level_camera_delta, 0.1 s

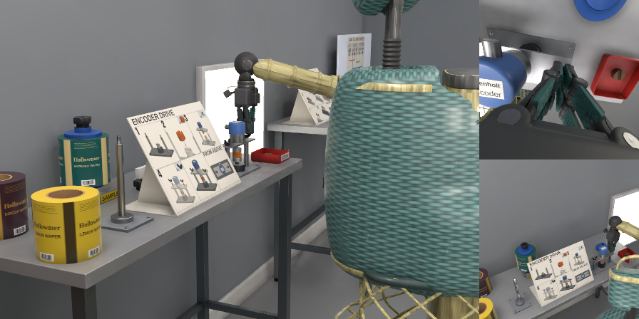R 22 373 2295, -1 100 -1, 54 1 84, 3. Camera 519, 0 21 98, 100 0 0

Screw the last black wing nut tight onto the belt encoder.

R500500499500551500497
